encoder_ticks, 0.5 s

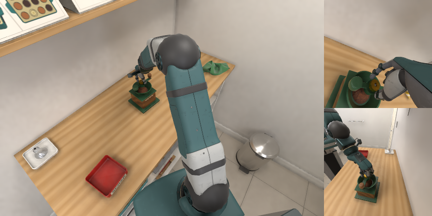R joints 1 37 94 12 0, 700 0 179, 0 0 -100, 100 -2 0, 6, tips -2 32 123, 33 62 125, 6 44 71. Torso joints 737. Camera 11 145 803, 58 -23 -78, -37 -93 0
2063,2466,3119,2185,2046,6,-2,32,123,33,62,125,6,44,71,737

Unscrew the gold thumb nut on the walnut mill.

2063,2466,3119,2185,2046,7,17,33,122,16,59,123,6,44,70,737
